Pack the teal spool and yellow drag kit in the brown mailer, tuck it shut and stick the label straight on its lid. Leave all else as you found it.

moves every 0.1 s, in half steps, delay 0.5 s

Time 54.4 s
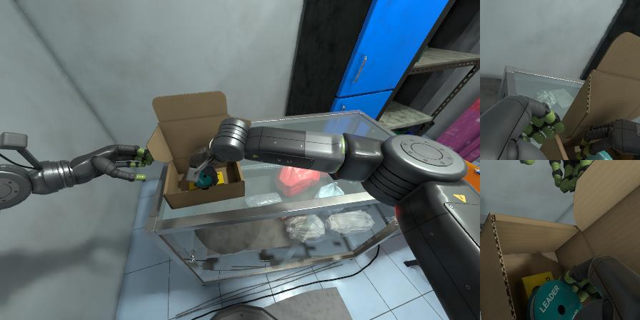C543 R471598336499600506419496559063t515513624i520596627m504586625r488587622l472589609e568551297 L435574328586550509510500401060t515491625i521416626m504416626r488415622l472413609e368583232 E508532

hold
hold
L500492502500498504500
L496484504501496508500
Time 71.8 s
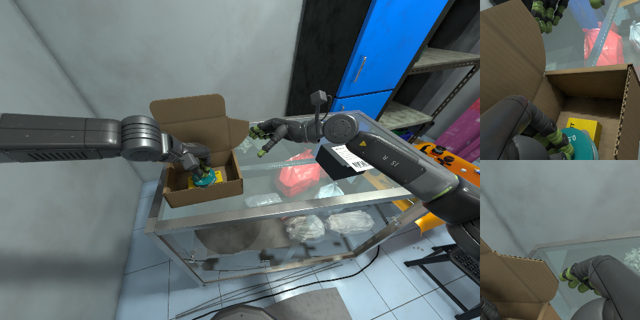C544 R509576349416550480478500597096t515492624i521603625m504602625r488603622l472602604e607571277 L469595334500600501447501415000t514456623i521450625m504451625r487449621l473447609e388523277 E508532

R501502476
R499502476i500498501
R497502474
R493502472
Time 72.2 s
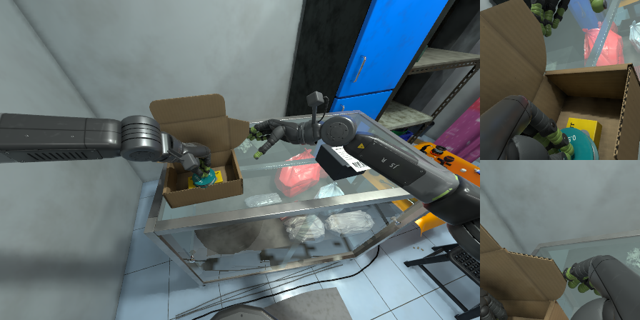C544 R508576346415550481478500597096t515492624i521603625m504602625r488603622l472602604e608571277 L469595334500600501447501415000t514456623i521450625m504451625r487449621l473447609e388523277 E508532

R489502475i500495502
R487500475
R483500477i500495502
R483500479
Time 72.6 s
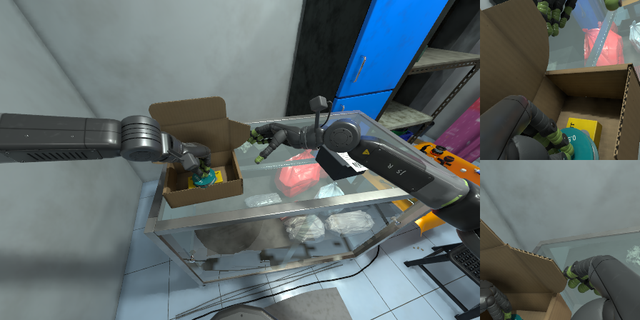C544 R508576342415550481478500598096t515492624i521605624m504602625r488603622l472602604e610571274 L469595334500600501447501415000t514456623i521450625m504451625r487449621l473447609e388523277 E508532

R485502485i501495501
R494500492
Ri501499500
Ri500502500
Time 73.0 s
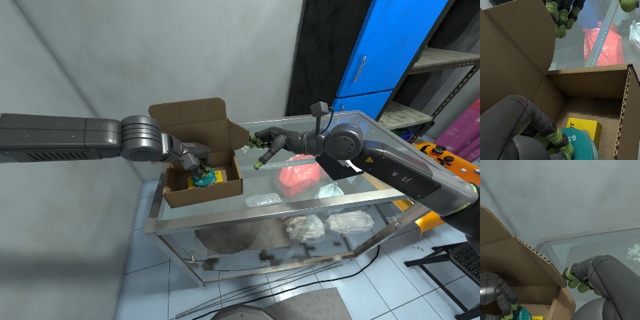C544 R507577338415550481478500598096t515492624i521603625m504602625r488603622l472602604e612571273 L469595334500600501447501415000t514456623i521450625m504451625r487449621l473447609e388523277 E508532

Ri500503499
R494498496500498500500i500503499
R486500495i501501499
R480500493500496498500i501500500
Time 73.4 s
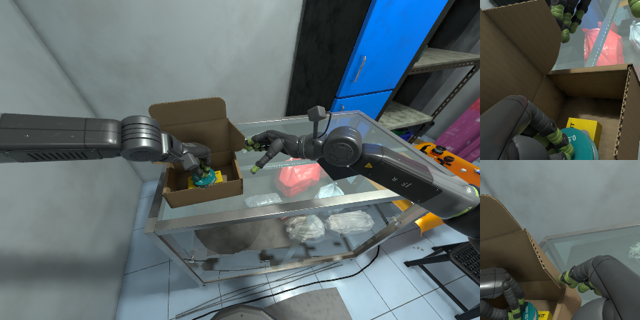C544 R505577335415550481478500598093t515492624i521598627m504602625r488603622l472602604e612571273 L469595334500600501447501415000t514456623i521450625m504451625r487449621l473447609e388523277 E508532

R476500491
R474498491e491490514
R472498493
R474496497
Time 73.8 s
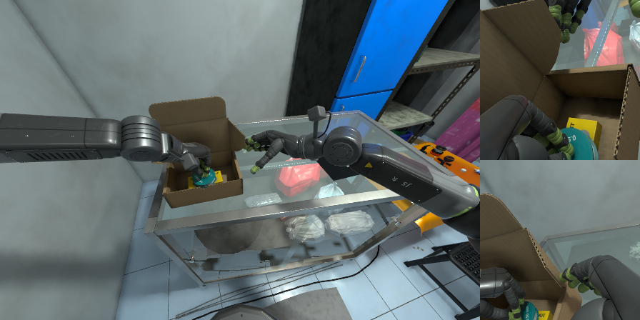C544 R505577335415550481478500597095t515492624i521602625m504602625r488603622l472602604e612571273 L469595334500600501447501415000t514456623i521450625m504451625r487449621l473447609e388523277 E508532

R474496499i500501500
R476498501
R476498503500500500500
R478496507
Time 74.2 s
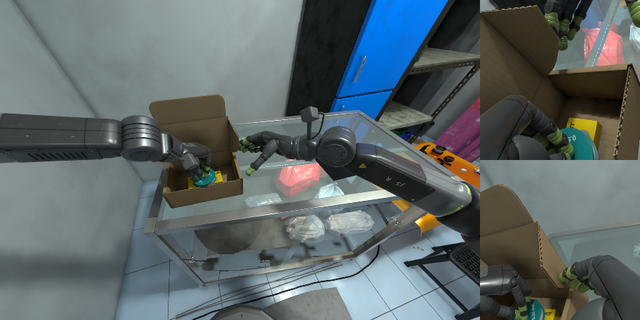C544 R501577333416550479476500597095t515492624i521602625m504602625r488603622l472602604e610570275 L469595334500600501447501415000t514456623i521450625m504451625r487449621l473447609e388523277 E508532

R480496507
R484496507
R490496502
R500498498
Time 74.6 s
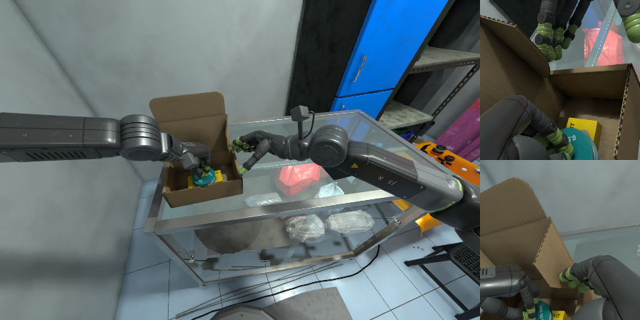C544 R496577333416550479476500597095t515492624i521602625m504602625r488603622l472602604e608569277 L469594333500600501447501415000t514456623i521450625m504451625r487449621l473447609e388523277 E508532

R514500491
R525502489
R532502490
R534502494
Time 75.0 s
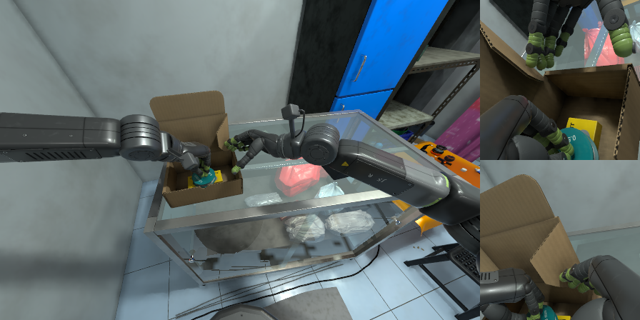C544 R492576334416550479477501597095t515492624i521602625m504602625r488603622l472602604e605568279 L469594333500600501447501415000t514456623i521450625m504451625r487449621l473447609e388523277 E508532

R534500500 L498510498
R532498504
R531496513
R529498517
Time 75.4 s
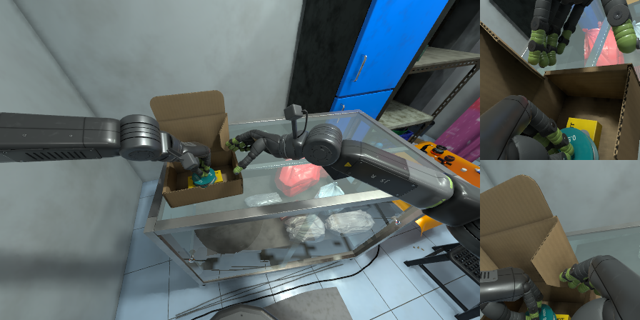C544 R494576333416550480477500597095t515492624i521602625m504602625r488603622l472602604e607569278 L469594333500600501447501415000t514456623i521450625m504451625r487449621l473447609e388523277 E508532

R527498521
R521496517
hold
L498510496
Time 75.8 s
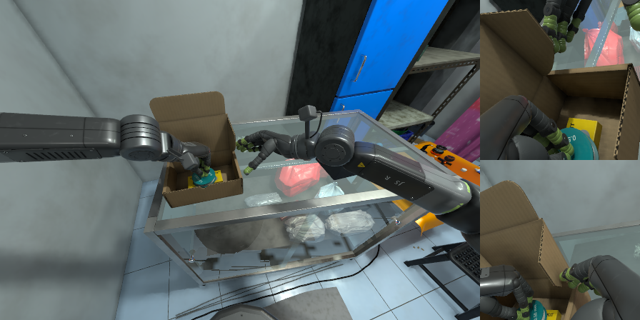C544 R501577334416550479476500597096t515492624i521603625m504602625r488603622l472602604e610569275 L469594333500600501447501415000t514456623i522450625m504451625r487449621l473447609e388523277 E508532

R500500498
L498508496
L498506496
L498496494
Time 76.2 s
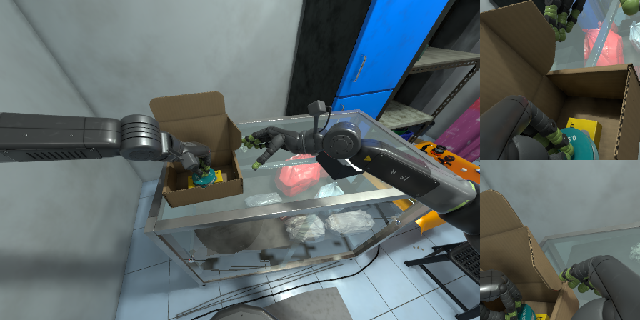C544 R506576338416550479476500597096t515492624i521603625m504602625r488603622l472602604e611570274 L469594334500600501447501415000t514456623i521450625m504451625r487449621l473447609e388523277 E508532

L498480492
R500496498 L499458484
L499440476
L494430464
L488430461
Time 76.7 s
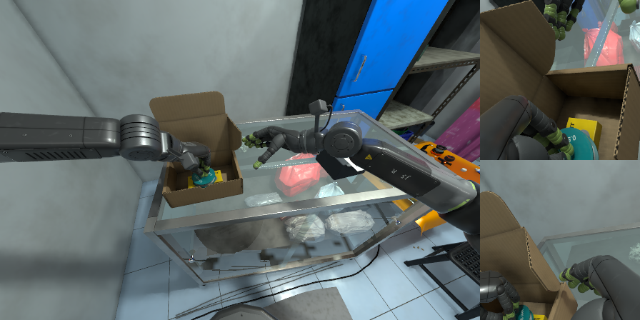C544 R506576338416550479476501597096t515492624i521603625m504602625r488603622l472602604e611570273 L469594333500600501447501415000t514456623i522450625m504451625r487449621l473447609e388523277 E508532

L484440461500494492500
L482458467499488486500
L479472471497484480500
L475476475497482476500
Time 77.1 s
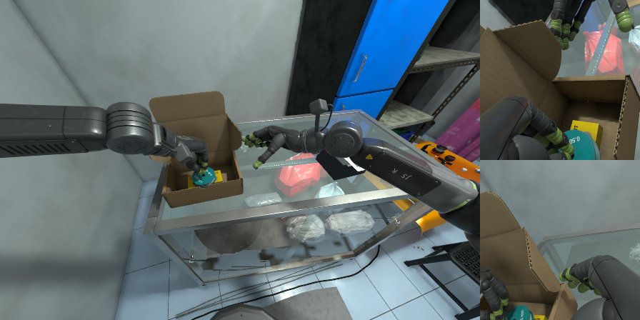C544 R506576338416550479476500597096t515492624i521603625m504602625r488603622l472602604e611570273 L468586330500600501447500415000t514456623i522449625m504451625r487449621l473447609e387520273 E508532

L471478475497480474500
L469480473499480474500
L467482474499478474500
L463484476499478474500
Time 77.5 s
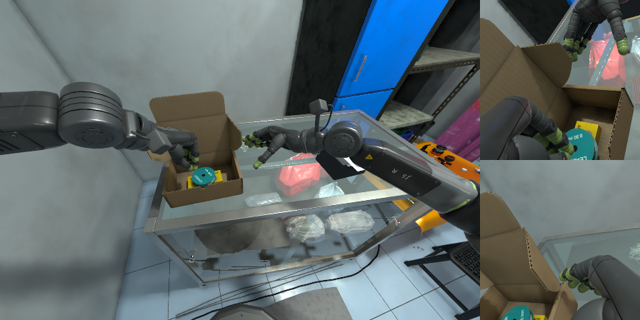C544 R506576338416550479476500597096t515492624i521603625m504602625r488603622l472602604e611570273 L465575322508600501453505412000t514456623i522449625m504451625r487449621l473447609e380521263 E508532

L457486480497480474500
L455488482497480476500
L459492484499482478500
L465494488499486482500
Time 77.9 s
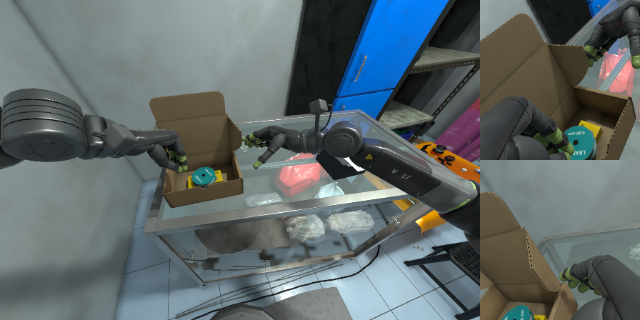C544 R506576338416550479476500597096t515492624i521603625m504602625r488603622l472602604e611570273 L461571317524597503465511407000t514456623i522449625m504451625r487449621l473447609e373530255 E508532

L474496491499490486500
L482498495500492492500
L492498496500496496500
hold
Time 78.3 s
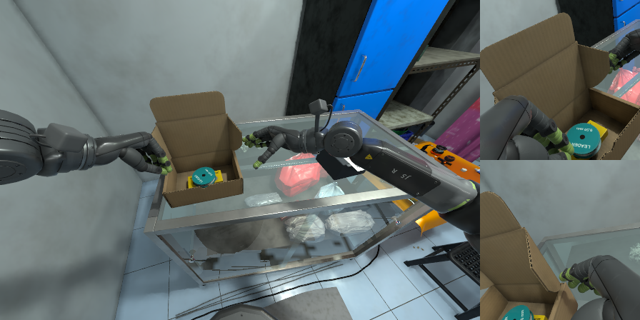C544 R506576338416550479476500597096t515492624i521603625m504602625r488603622l472602604e611570273 L453569313540591507482516403000t514456623i522449625m504451625r487449621l473447609e366547245 E508532

hold
hold
R504494500t500506500i500496500m500495500r500495500l500499501 L490496494498498496500t503490496i499506498m500500499r500497501l499497501
R506490504t500511500i500490500m500489500r500489500l500495503 L476494493498494492500t501508501i500489502m499485502r500490501l497489502
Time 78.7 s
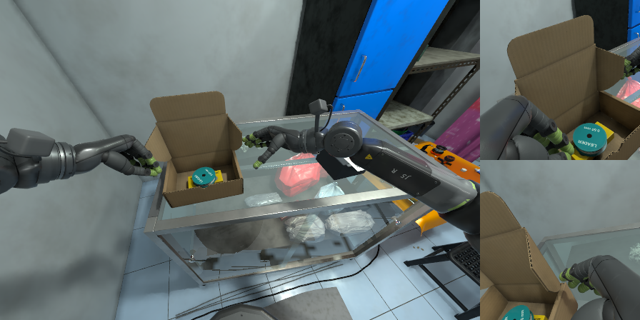C544 R506576338416550479476501597096t515492624i521603625m504602625r488603622l472602604e612570273 L448568312547587511490517402000t514456623i522449625m504451625r487449621l473447609e365561239 E508532

R506486506t500511500i500489500m500488500r500489500l500493504 L460492492495490488500t501526502i500473501m498468503r500472501l499474501e503552470
R506484508t500510500i500489500m500488500r500489500l500490504 L452490492493490484500t501531502i501468500m500469501r500470499l501471499
R506480510t500502500i500499500m500499500r500494500l500492503 L449490490491488480500t500527500i499481499m502481499
R506480510t500509500i500496500m500498500r500495500l500494501 L450490492491486478500i499489498m502492498l501489498
R504478510t500503500i500497500m500497500 L456490496491486478500t500507499r500497500
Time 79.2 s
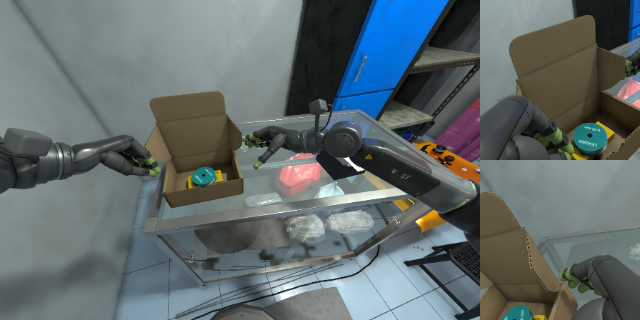C544 R507576338416550479476501597093t515493625i521601626m504601625r488602622l472602604e611570273 L447568312548587510491517402000t514456623i522449626m504450625r487448622l473446610e365563238 E508532

R502480508500502500500 L460490498491486478500
R500480508t500502500m500499500 L468490502491484478500
R500482506t500510500i500496500m500498500 L474490503491484478500
R500482504t500501500i500500499m500499500 L482492509491484478500
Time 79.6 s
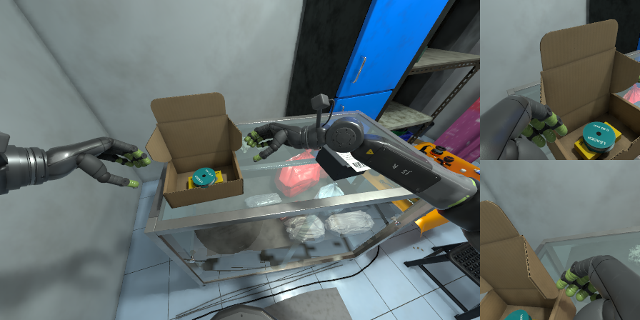C544 R508574340416550479476501597067t515506625i521589626m504588625r488588622l473589609e611569274 L439567310557581511500514401051t515484625i522419626m503418626r487418622l472416610e367575232 E508532

R498484500t500497500i500499500 L487496513493486478500
R494484498i500501500 L491498528495490476500
R490484498 L496500544499494476500e498498502
R486484499 L507500558501498478500
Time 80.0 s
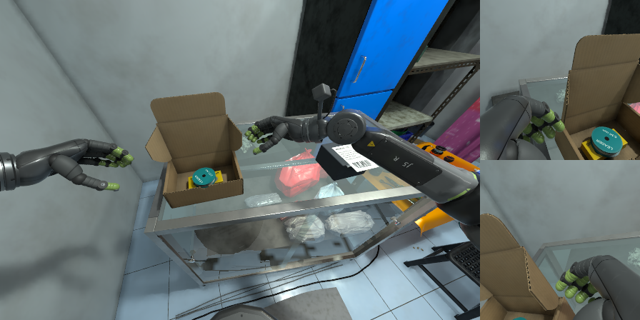C544 R508570343416550480477501597061t515509625i521586626m504585626r488586622l474584611e610568276 L431565310568572514511508401061t515491624i521415625m504415625r487415622l472412609e369584228 E508532

R484486497 L517502557503498482500
R484486495 L530498545503500488500
R486490495 L539498526
R490492494 L539498514
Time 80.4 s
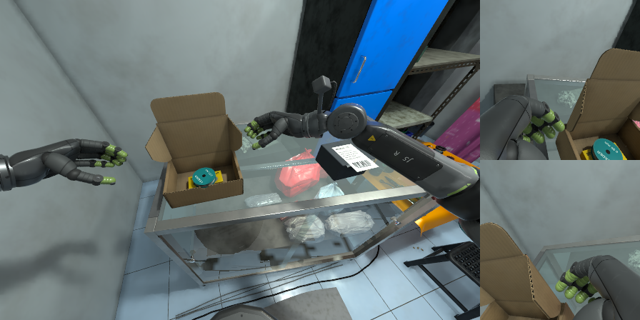C544 R507567343416550480477500597060t515510625i521585625m504584626r488586622l474584611e608566277 L427564314578559518522500402061t515491624i521415625m504415625r487415622l472412609e370587227 E508532

R492494496500500502500 L532498506
L520498501
hold
hold
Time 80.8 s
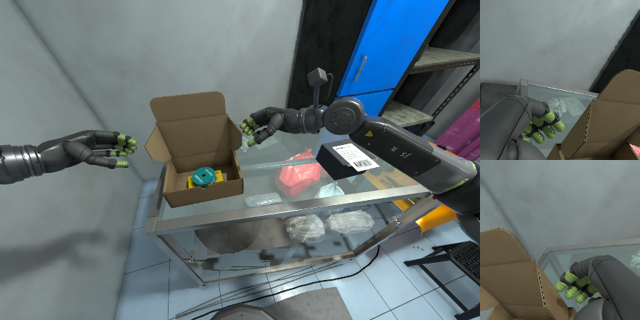C544 R504564343416550480477501597060t515510625i521585625m504584626r488586622l474584611e607564278 L430564324584551519522500403061t515491624i521415625m504415625r487415622l472412609e369583229 E508532

hold
R498498494 L506498496502498500500
R494498492e502490500 L512500495
R489498488 L516500493
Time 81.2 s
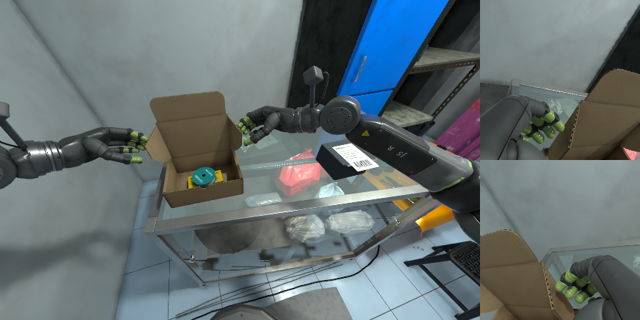C544 R502564342416550480477501597060t515510625i521585625m504584626r488586622l474584611e606564279 L436564327584550519522500402061t515491624i521415625m504415625r487415622l472412609e367578232 E508532

R489498488 L516498493
R489502489 L518498493
R487500489 L518498493
R487498489 L518498495
R490498490 L516498497
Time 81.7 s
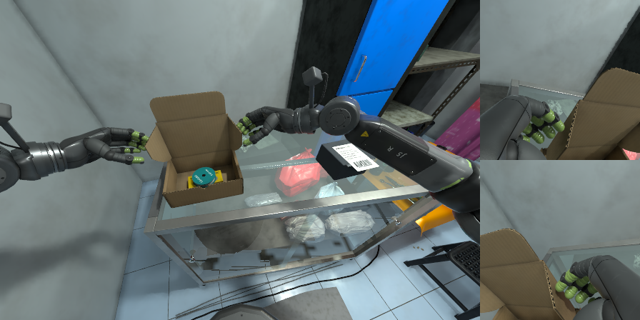C544 R501564342416550480477501597060t515510625i521585625m504584626r488586622l474584611e606563279 L437565327584550520523501403061t515491624i521415625m504415625r487415622l472412609e368578232 E508532

R490498492 L514498497
R492498492 L514500495
R493500488 L512502489i501500501
R499504482 L509504484
